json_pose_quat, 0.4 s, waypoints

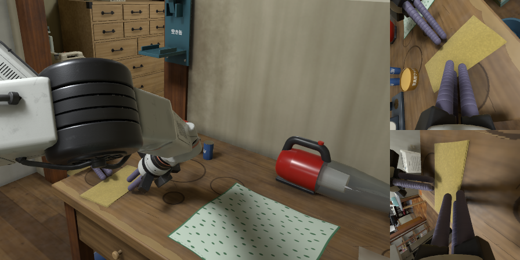R 683 -181 24, -1 67 -74, 87 -35 -33, 13. L 670 -84 23, 11 -76 -64, -90 20 -38, 13. Camera 163 -762 529, 74 54 -40, 60 -80 4
{"right": {"position": [0.683, -0.181, 0.024], "rotation": [0.313, -0.803, -0.475, -0.177], "gripper": 0.013}, "left": {"position": [0.670, -0.084, 0.023], "rotation": [0.186, 0.506, -0.751, 0.380], "gripper": 0.013}}

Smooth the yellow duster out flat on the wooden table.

{"right": {"position": [0.683, -0.181, 0.021], "rotation": [0.308, -0.807, -0.473, -0.176]}, "left": {"position": [0.669, -0.084, 0.020], "rotation": [0.184, 0.501, -0.757, 0.377]}}
